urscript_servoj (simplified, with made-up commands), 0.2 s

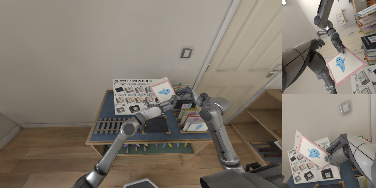R joints -3 29 13 139 44 -63 64, 539 -325 1060, 45 74 -50, 88 -45 12, 0, tips 17 41 133, 25 57 135, 6 56 135, -11 55 132. L joints 15 1 -40 105 -104 18 53, 496 -202 1086, 86 -50 0, 45 77 -44, 104, tips 6 39 115, 25 -142 112, 7 -142 112, -12 -143 108. Torso joints 770. Base. Head -12 41. Camera 136 -19 1476, 73 -15 -66, -20 -98 0
right: servoj([-0.0576, 0.5042, 0.2283, 2.4262, 0.7647, -1.1023, 1.1155])
right: rq_move(255)
right: set_thumb([0.017, 0.041, 0.133])
right: set_index([0.025, 0.057, 0.135])
right: set_middle([0.006, 0.056, 0.135])
right: set_ring([-0.011, 0.055, 0.132])
left: servoj([0.2588, 0.0254, -0.6957, 1.8298, -1.8226, 0.3065, 0.9241])
left: rq_move(0)
left: set_thumb([0.006, 0.039, 0.115])
left: set_index([0.025, -0.142, 0.112])
left: set_middle([0.007, -0.142, 0.112])
left: set_ring([-0.012, -0.143, 0.108])
set_torso([0.770])
set_base([0.000, 0.000, 0.0000])
set_head([-0.2053, 0.7237])

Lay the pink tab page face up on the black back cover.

right: servoj([-0.0686, 0.4392, 0.2100, 2.4291, 0.7290, -1.0625, 1.1195])
right: set_thumb([0.011, 0.061, 0.125])
right: set_index([0.023, 0.047, 0.131])
right: set_middle([0.006, 0.050, 0.132])
right: set_ring([-0.011, 0.052, 0.131])
left: set_thumb([0.005, 0.039, 0.115])
left: set_middle([0.007, -0.143, 0.113])
left: set_ring([-0.011, -0.143, 0.108])
set_base([0.000, 0.000, 0.0004])
